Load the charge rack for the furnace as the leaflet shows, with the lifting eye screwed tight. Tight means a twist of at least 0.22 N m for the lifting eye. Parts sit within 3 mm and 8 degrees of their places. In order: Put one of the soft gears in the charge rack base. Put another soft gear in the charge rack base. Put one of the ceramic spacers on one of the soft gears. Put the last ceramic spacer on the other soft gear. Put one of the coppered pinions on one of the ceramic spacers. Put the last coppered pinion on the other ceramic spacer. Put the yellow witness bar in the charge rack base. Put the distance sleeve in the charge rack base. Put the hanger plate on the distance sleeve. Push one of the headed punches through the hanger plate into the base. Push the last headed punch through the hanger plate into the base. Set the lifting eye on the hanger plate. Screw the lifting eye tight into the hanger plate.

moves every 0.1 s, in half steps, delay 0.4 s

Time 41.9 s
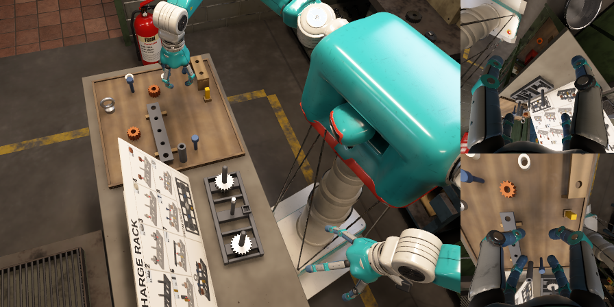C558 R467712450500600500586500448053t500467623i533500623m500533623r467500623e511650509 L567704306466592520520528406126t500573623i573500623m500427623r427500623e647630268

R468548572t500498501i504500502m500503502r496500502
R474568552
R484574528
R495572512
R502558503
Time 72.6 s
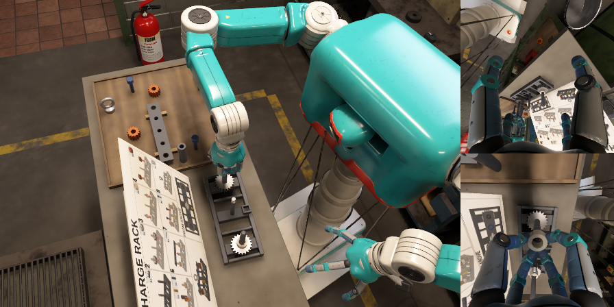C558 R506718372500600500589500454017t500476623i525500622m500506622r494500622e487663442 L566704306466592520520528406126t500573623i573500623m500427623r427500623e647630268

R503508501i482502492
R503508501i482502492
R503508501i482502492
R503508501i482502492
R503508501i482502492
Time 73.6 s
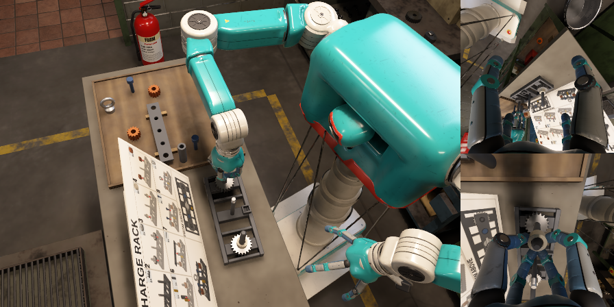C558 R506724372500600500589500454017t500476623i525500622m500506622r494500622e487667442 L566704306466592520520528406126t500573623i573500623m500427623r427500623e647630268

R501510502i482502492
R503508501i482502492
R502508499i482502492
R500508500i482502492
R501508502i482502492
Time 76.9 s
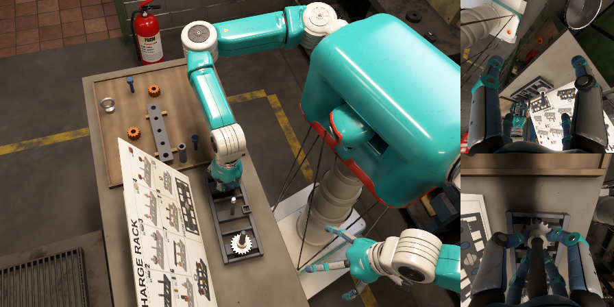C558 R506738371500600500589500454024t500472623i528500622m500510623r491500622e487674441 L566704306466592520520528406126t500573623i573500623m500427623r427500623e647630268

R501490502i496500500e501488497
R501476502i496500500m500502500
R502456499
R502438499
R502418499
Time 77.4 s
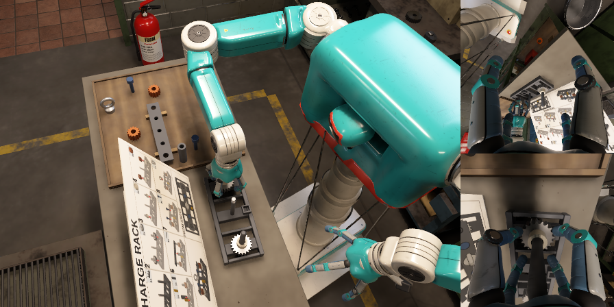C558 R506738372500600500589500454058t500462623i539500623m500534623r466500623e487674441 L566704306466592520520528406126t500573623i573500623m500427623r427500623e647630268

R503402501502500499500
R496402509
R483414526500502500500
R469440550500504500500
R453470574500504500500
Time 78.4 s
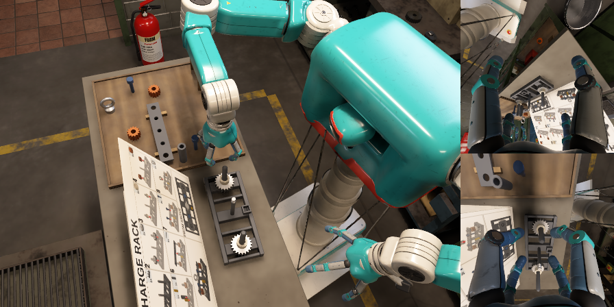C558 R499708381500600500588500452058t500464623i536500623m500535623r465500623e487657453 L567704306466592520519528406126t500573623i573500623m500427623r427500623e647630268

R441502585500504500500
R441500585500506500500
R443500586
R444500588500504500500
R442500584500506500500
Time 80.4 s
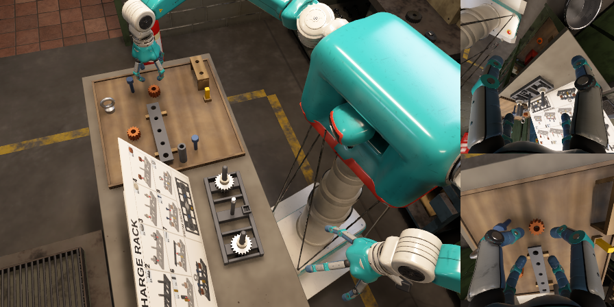C558 R445725462501600500579499439058t500464623i536500623m500535623r465500623e503658503 L566704306466592520520528406126t500573623i573500623m500427623r427500623e647630268

R501506502
R501502502
hold
hold
hold
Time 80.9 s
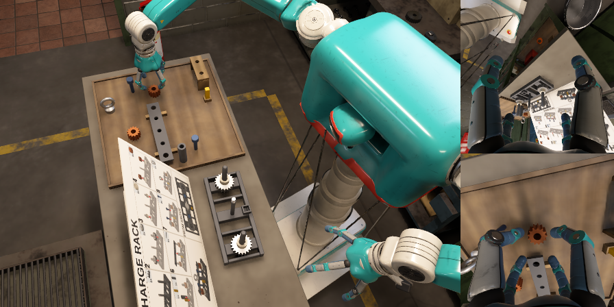C558 R445734463500600500579500438058t500464623i536500623m500535623r465500623e502661502 L567704306466592520520528406126t500573623i573500623m500427623r427500623e647630268

R501502502
R503506501t500501500i498500500m500498500r502500500
R502514499i499500500m500499500r501500500
R502518496
R503524498
R502526499
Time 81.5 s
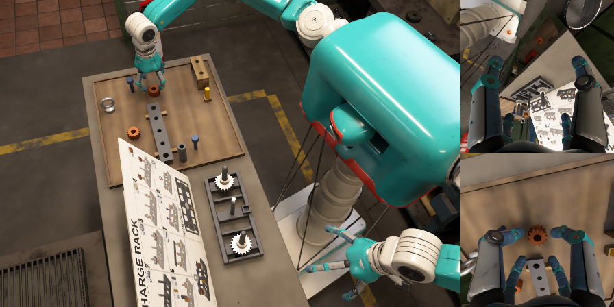C558 R445735463500600500579500438058t500464623i536500623m500535623r465500623e502661502 L567704306466592520520528406126t500573623i573500623m500427623r427500623e647630268

R503524501
R503520501
R501514502
R498510501
hold
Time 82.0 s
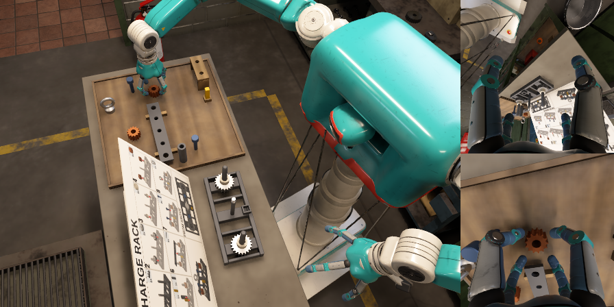C558 R445742462500600500579500438056t500465623i535500623m500534623r466500623e501664501 L567704306466592520520528406126t500573623i573500623m500427623r427500623e647630268

hold
hold
Rt500505500i495500500m500495500r505500500
hold
Rt500505500i495500500m500495500r505500500
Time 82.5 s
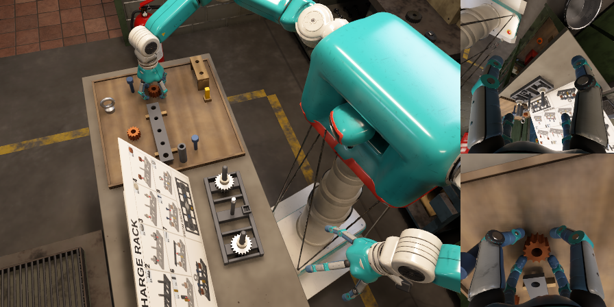C558 R445745462500600500579500438056t500465623i535500623m500534623r466500623e501666501 L566704306466592520520528406126t500573623i573500623m500427623r427500623e647630268

Rt500505500i495500500m500495500r505500500
Rt500505500i495500500m500495500r505500500
Rt500505500i495500500m500495500r505500500
Rt500505500i495500500m500495500r505500500
Rt500501500i495500500m500495500r505500500
Rt500499500i495500500m500495500r505500500
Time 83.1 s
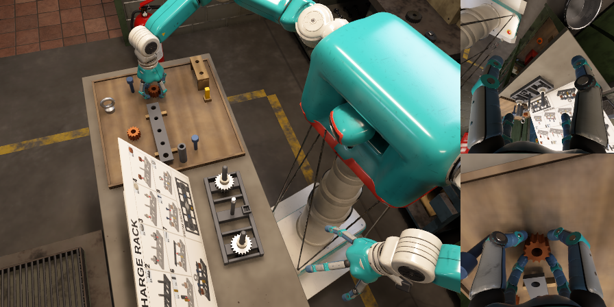C558 R445745462500600500579500438043t500472623i529500623m500528623r472500623e501666501 L567704306466592520520528406126t500573623i573500623m500427623r427500623e647630268

Rt500504498i495500498m500495498r505500498
Rt500513495i484500493m500484493r516500493
Rt500519491i475500486m500475486r525500486
Rt500515494i479500490m500479490r521500490
hold
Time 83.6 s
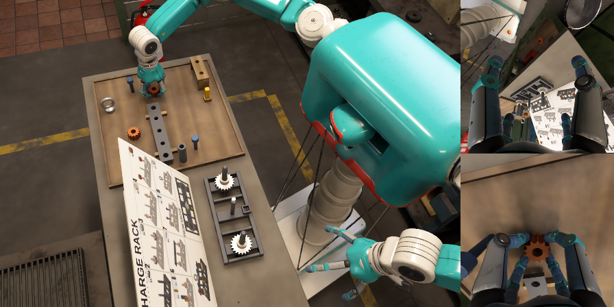C558 R445745462500600500579500438036t500475623i524500624m500523624r476500624e501666501 L567704306466592520520528406126t500573623i573500623m500427623r427500623e647630268

Rm500480490
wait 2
R502480499
R502462499497498499500
R501442502
R501426502500500500500
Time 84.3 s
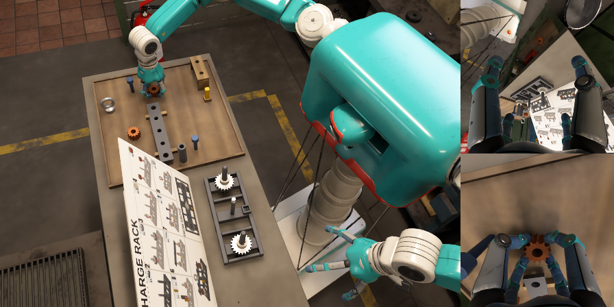C558 R445745462500600500579500438031t500477623i523500623m500522623r478500623e501666501 L566704306466592520520528406126t500573623i573500623m500427623r427500623e647630268

R501408502t500516492i477501488m500477488r523501488
R503398498t500518491i475501487m500475486r525501486
R514400485t500520490i472501485m500472484r528501484
R527412466500498500500i473501485r528501484
R540440442500496500500i473501485r527501484
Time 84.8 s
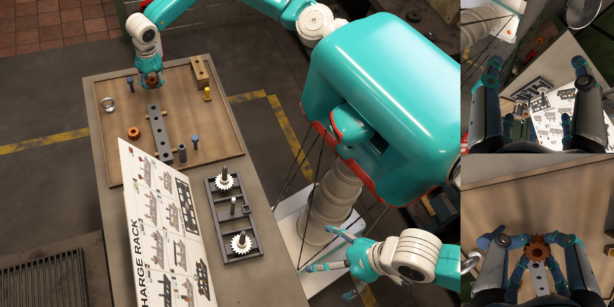C558 R445730462500600500579500439031t500477623i523500623m500522623r478500623e503660503 L566704306466592520520528406126t500573623i573500623m500427623r427500623e647630268

R551466424i473501485r527501484
R558484416499496498500e487492482
R558490416
R559494415500496500500
R559498415500496500500
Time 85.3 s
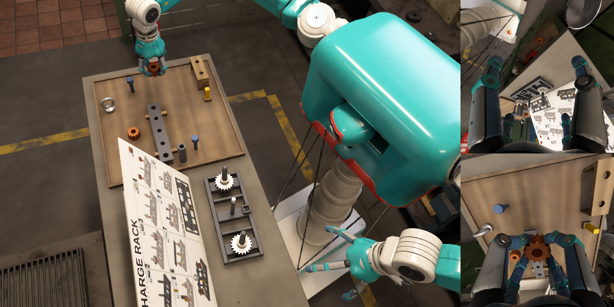C558 R453711451500600500580500440031t500478623i522500623m500522623r478500623e504654503 L567704306466592520520528406126t500573623i573500623m500427623r427500623e647630268

R558498416i473501485r527501485
R558498416499496498500i473501485r527501485
R557494414i473501485r527501485
R555488415500496500500i473501485r527501485
R554488418i473501485r527501485e474500434
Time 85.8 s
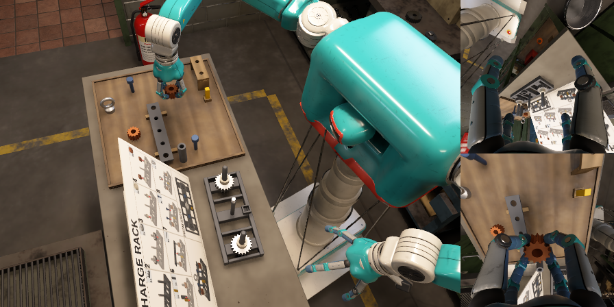C558 R467711430500600500582500443031t500478623i522500623m500522623r478500623e499654497 L567704306466592520520528406126t500573623i573500623m500427623r427500623e647629268

R555490420498496501500i473502485r527502485
R559490418i473502485r527502485
R558488416499496498500i473502485r527502485
R557490414i473502485r527502485
R557492411500498500500i473502485r527502484
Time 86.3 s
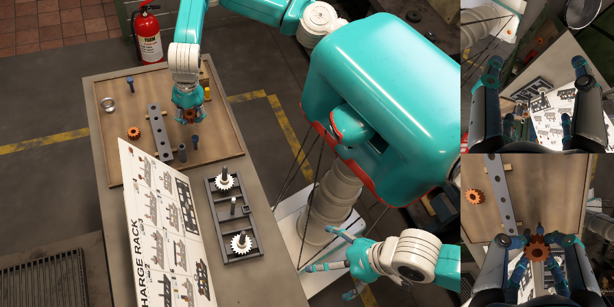C558 R481710407500600500584500445031t500478623i522500622m500522623r478500623e491656481 L566705306466592520520528406126t500573623i573500623m500427623r427500623e647630268

R553492412498498501500i473502485r527502484
R547490413498496501500i473502485r527502484
R543490410i473502485r527502485
R542494409i473502485r527502485
R541496407t500520489i473502485r527502484
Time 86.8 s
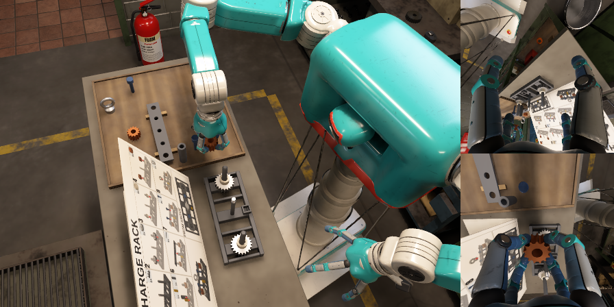C558 R497709384500600500585499447031t500478623i522500622m500522623r478500623e487657458 L566704306466592520520528406126t500573623i573500623m500427623r427500623e647630268

R537496409i473502485r527502484
R535496408i473502485r527502484
R532494408i473502485r527502485
R527494411i473502485r527502485
R524496417i473503485r527503485
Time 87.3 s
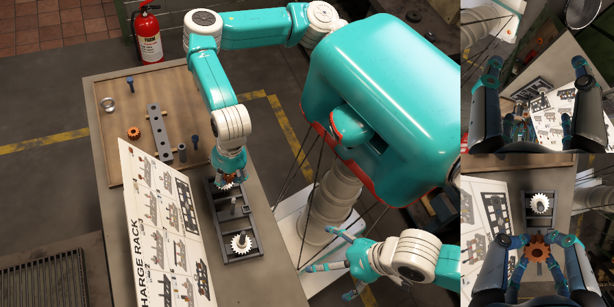C558 R508708357500600499586499449031t500478622i522500622m500522623r478500622e491658427 L566704306466592520520528406126t500573623i573500623m500427623r427500623e647630268

R520500431i473503485r527503484
R517506446i473503485r527503484
R514514464i473503485r527503484
R510522481i473503485r527503485
R503520494i473503485r527503485
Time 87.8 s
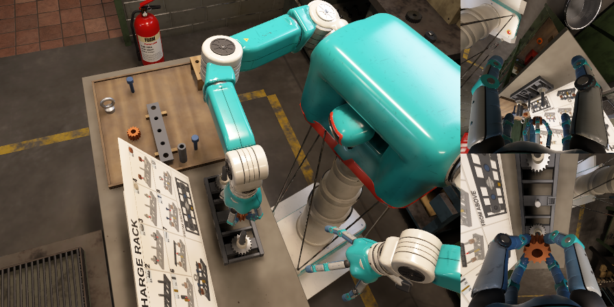C558 R515708334500600499586499449031t500478622i522500622m500522623r478500622e503658406 L566704306466592520520528406126t500573623i573500623m500427623r427500623e647630268

R500514500i473503485r527503484
R501506502i473503485r527503484
R501502502i473503485r527503485
Ri473503485r527503485
Ri473503485r527503485
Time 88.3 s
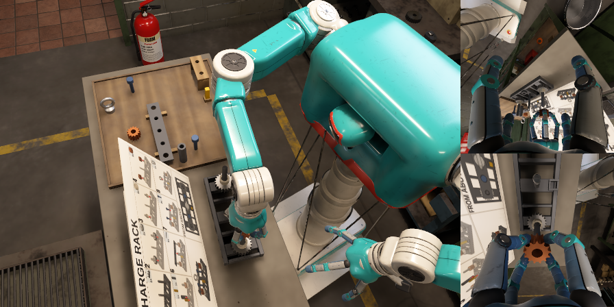C558 R517714328500600499586499449031t500478622i522500622m500522623r478500622e507661401 L566704306466592520520528406126t500573623i573500623m500427623r427500623e647630268

Ri473503485r527503485
Ri473504485r527503485
Ri473504485r527504485
R502498503503500501500i473504485r527504485
R500504504i473504485r527504485
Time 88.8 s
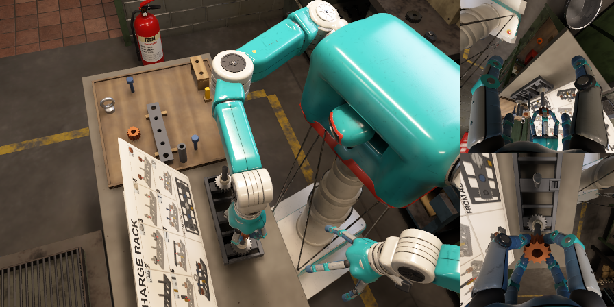C558 R517715328500600499586499449031t500478622i522500622m500522623r478500622e507661401 L566704306466592520520528406126t500573623i573500623m500427623r427500623e647630268

R502506503i474504485r527504485
R504508502i474504485r527504485
R503508501i474504485r527504485
R503508501i474504485r527504485
R501506502i474504485r527504485
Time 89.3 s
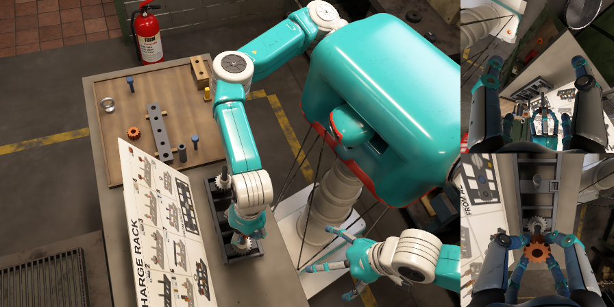C558 R517716329500600500586500449031t500478622i522500622m500522623r478500622e507662401 L566704306466592520520528406126t500573623i573500623m500427623r427500623e647630268

R501506502i474504486r527504485
R501506502i474504486r527504485
R503506501i474504486r527504485
R503506501i474504486r527504485
R501508502i474504486r527504485
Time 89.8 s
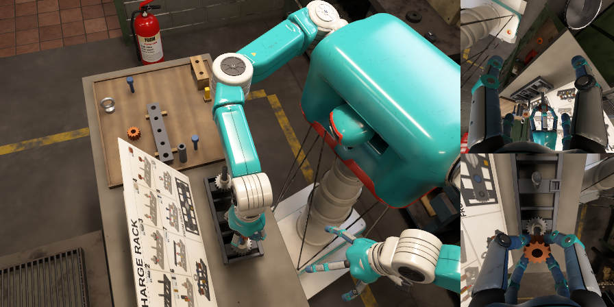C558 R517719329500600500586500449031t500478622i522500622m500522623r478500622e507663401 L566704306466592520520528406126t500573623i573500623m500427623r427500623e647630268

R500508500i474504486r527504485
R500508500i474504486r527504485
R501508502i474504486r527504485
R501506502i474504486r527504485
R501506502i474504486r527504485
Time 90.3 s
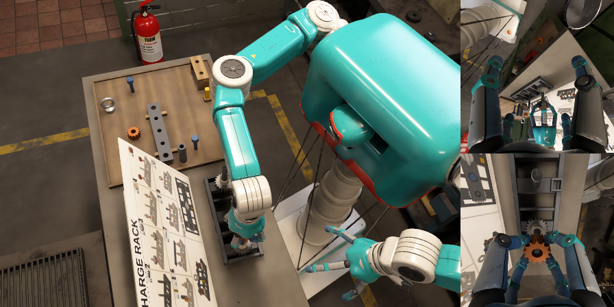C558 R517722329500600500586500449031t500478622i522500622m500522623r478500622e507665400 L566704306466592520520528406126t500573623i573500623m500427623r427500623e647630268

R501506502i474504486r527504485
R501506502i474504486r527504485
R501504502i474504486r527504485
R503506501i474505486r527504485
R503506501i474505486r527505485
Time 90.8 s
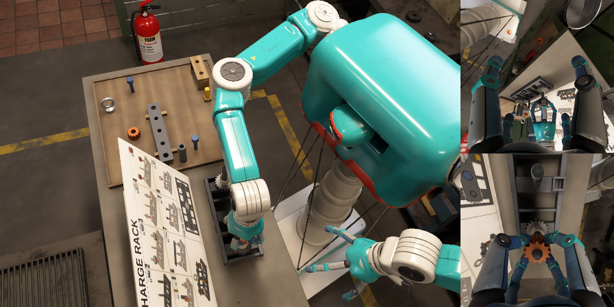C558 R517726329500600500586500449031t500478622i522500622m500522623r478500622e507667401 L566704306466592520520528406126t500573623i573500623m500427623r427500623e647630268

R501506502i474505486m499471484r527505485
R501506502i474505486m499471483r527505485
R503508501i474505486r527505485
R503508501i474505486r527505485
R503508501t500519490i474505486r527505485
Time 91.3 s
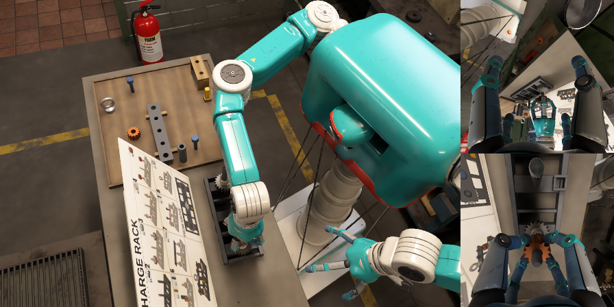C558 R517728329500600500586500449031t500478622i522500622m500522623r478500622e507669400 L566704306466592520520528406126t500573623i573500623m500427623r427500623e647630268

R503506501i474505486r527505485
R501506502i474505486m499471483r527505485
R501506502i474505486m499471483r527505485
R501504502i474505486m499471483r527505485
R501502502i474505486m499471483r527505485
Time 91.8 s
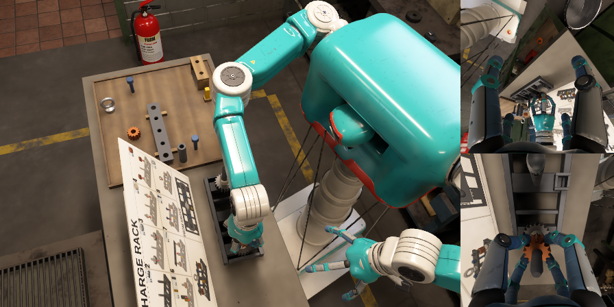C558 R517731329500600500586500449031t500478622i522500622m500522623r478500622e508670400 L566704306466592520520528406126t500573623i573500623m500427623r427500623e647630268

Ri474505486m499471483r527505485
Ri474505486r527505485
Ri474505486m499472484r527505485
R501496502i474505486m499472484r527505485
Ri474505486m499471483r527505485
Ri474505486m499471483r527505485
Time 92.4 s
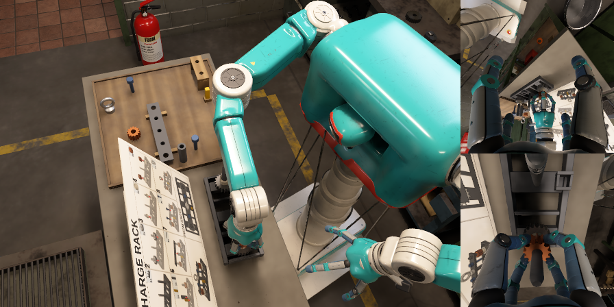C558 R517733329500600500586500449031t500478622i522500622m500522623r478500622e508671400 L567704306466592520520528406126t500573623i573500623m500427623r427500623e647630268

Ri474505486m499471483r527505485
Ri474505486m499472484r527505485
Ri474505486m499472484r527505485
Rt500516493i479502490m499476488r522502489
Rt500506498i491502497m500490497r509502497
R503498501t500499500i501500500m500501500r499500500
Rt500498500i502500500m500502500r498500500
Rt500497500i503500500m500503500r497500500
Rt500497500i504500500m500504500r497500500
Rt500490500i510500500m500510500r489500500
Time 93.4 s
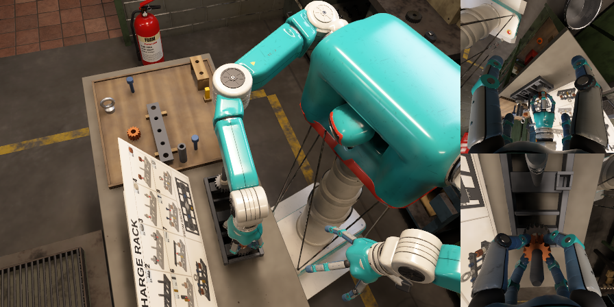C558 R517733329500600500586500449033t500477623i523500623m500523623r477500623e508671400 L567704306466592520520528406126t500573623i573500623m500427623r427500623e647630268

Rt500492500r491500500
Rt500494500
hold
Rt500499500
hold
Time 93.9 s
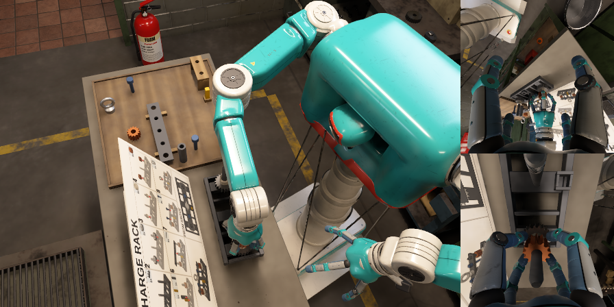C558 R517733329500600500586500449047t500469623i530500623m500530623r470500623e508671400 L566704306466592520520528406126t500573623i573500623m500427623r427500623e647630268

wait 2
R501482502
R503466501
R504446500
R504430500
R502414503
R499408510
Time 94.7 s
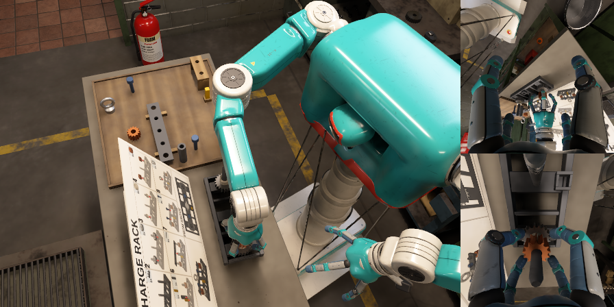C558 R517731329500600500586500449056t500466623i534500623m500534623r466500623e508670400 L566704306466592520520528406126t500573623i573500623m500427623r427500623e647630268

R485428534
R472454560
R463480584
R460494595
R460498599
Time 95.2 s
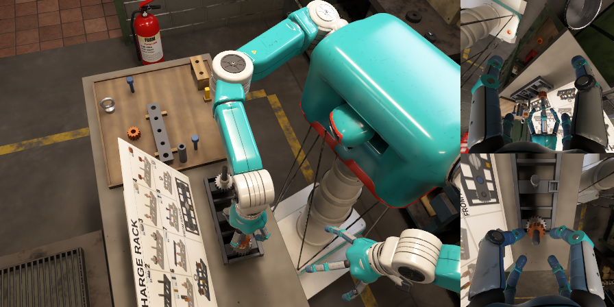C558 R517714329500600500586500449056t500466623i534500623m500534623r466500623e507661401 L566704306466592520520528406126t500573623i573500623m500427623r427500623e647630268

R464496597
R466498593
R467500591
R464500590
R463498591
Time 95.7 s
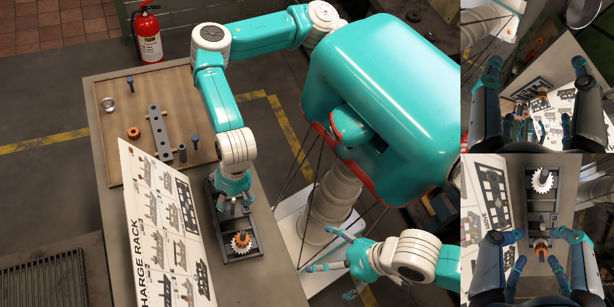C558 R508709351500600500586500449056t500466623i534500623m500534623r466500623e494657422 L566704306466592520519528406126t500573623i573500623m500427623r427500623e647630268

R460500590
R457502590
R452500588
R447498584
R442500575
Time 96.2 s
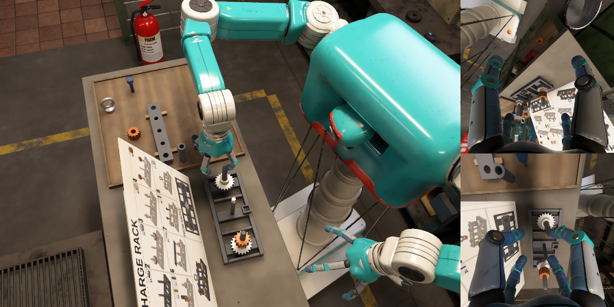C558 R498709375500600500586500449056t500466623i534500623m500534623r466500623e487657447 L566704306466592520520528406126t500573623i573500623m500427623r427500623e647630268

R438502568
R429502562
R421500555
R411500547
R404502537
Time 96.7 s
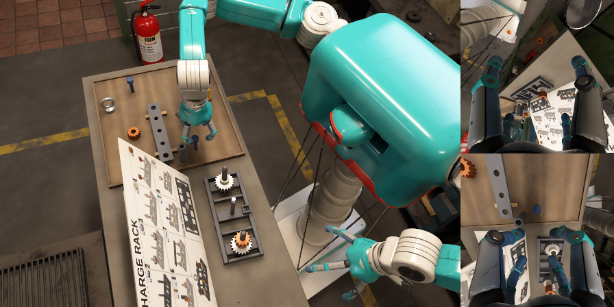C558 R482710400500600500586500449056t500466623i534500623m500534623r466500623e489657474 L567704306466592520520528406126t500573623i573500623m500427623r427500623e647630268

R402504531
R406508525
R406510525
R412516523
R430534519
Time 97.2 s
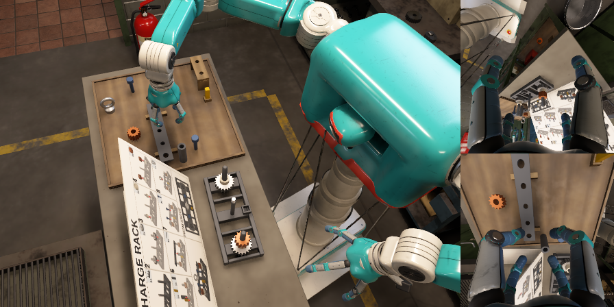C558 R459712412500600500586500449056t500466623i534500623m500534623r466500623e490659477 L567704306466592520520528406126t500573623i573500623m500427623r427500623e647630268

R450552513
R469556506
R485552502
R497546499
R500534500
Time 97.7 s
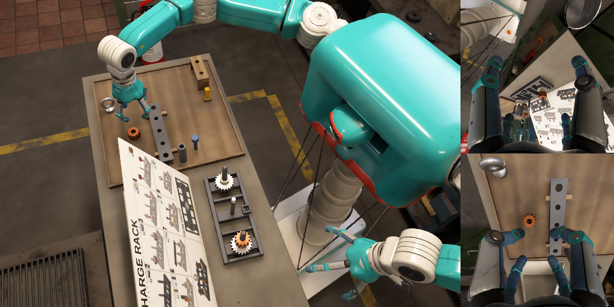C558 R437719418501600500586499449056t500466623i534500623m500534623r466500623e487665469 L566704306466592520520528406126t500573623i573500623m500427623r427500623e647630268

R502524499
R502514499
R503510501
R503506501
hold
